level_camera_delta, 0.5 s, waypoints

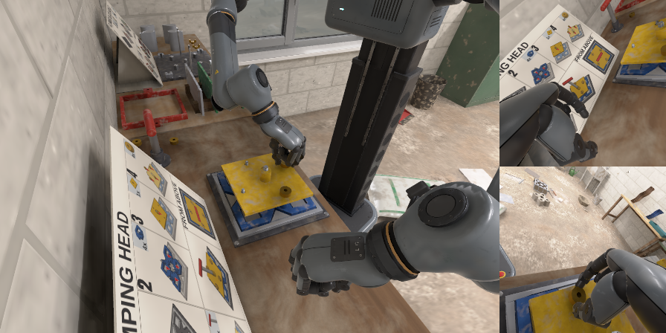R 104 462 541, -1 100 1, 89 1 -45, 9, tips 14 29 123, 25 63 124, 6 44 66, -13 41 58. L 114 410 201, 0 100 0, 97 0 -24, 24, tips 17 -19 124, 26 -74 125, 6 -44 75, -13 -41 66. Camera 1324, 2 66 75, 100 -2 0

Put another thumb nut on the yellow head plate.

R502501504500587500491t507517496i499485495m500501498r500500500 L500499501500500500501t500500500i500500500m500500500r500500500
